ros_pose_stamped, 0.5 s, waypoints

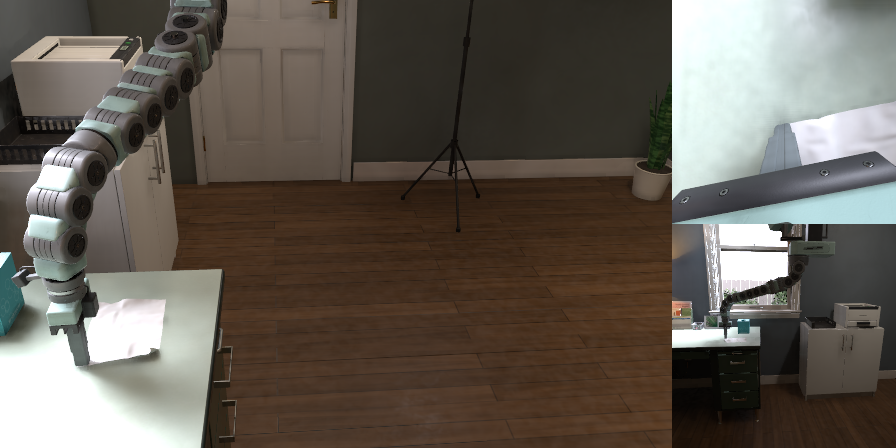R 738 -184 763, 3 1 -100, -100 -8 -3, 0. Base. Camera 1656 231 1565, -87 6 -49, 5 100 2
pose: {position: {x: 0.7379, y: -0.1839, z: 0.7633}, orientation: {x: -0.736, y: 0.677, z: -0.011, w: 0.014}}
gripper: {position: 0.0000}
base: {forward: 0.0000, left: 0.0000, turn_left: 0.000}

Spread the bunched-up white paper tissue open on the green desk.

pose: {position: {x: 0.7335, y: -0.1750, z: 0.7758}, orientation: {x: -0.736, y: 0.677, z: -0.013, w: 0.017}}
base: {forward: -0.0001, left: 0.0001, turn_left: 0.000}
